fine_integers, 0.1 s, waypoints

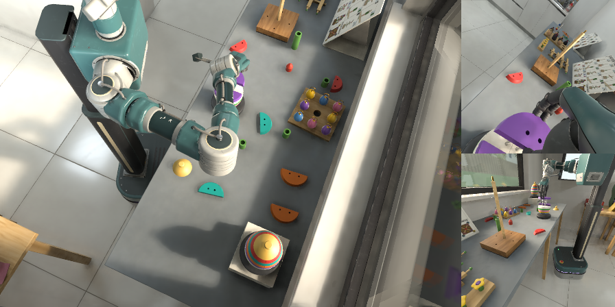R 390 102 983, 3 7 -100, 34 94 7, 47, tips 15 15 124, 23 77 125, 6 77 125, -10 43 56, -22 42 51. Base. Camera 384 -653 2061, 1 38 -93, 100 5 4
38957,10213,98348,5424,30766,1117,4738,1461,1509,12423,2332,7745,12533,584,7749,12533,-980,4338,5557,-2177,4155,5075,0,0,0

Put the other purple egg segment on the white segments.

38957,10213,97548,5282,30812,980,3372,1599,2903,12231,2266,6976,12441,656,6973,12309,-990,4363,5535,-2140,4156,5078,-1,5,1
